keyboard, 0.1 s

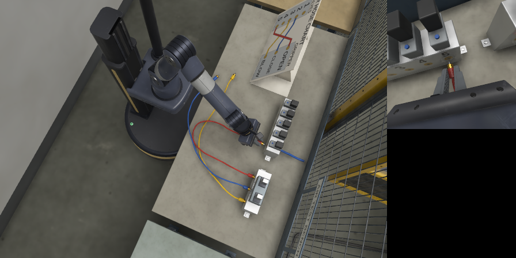R 255 1383 339, 55 80 -24, -40 0 -92, 14. Base. Camera 2292, -2 96 28, 100 3 0

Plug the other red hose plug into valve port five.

> d3 r1 s1 x13
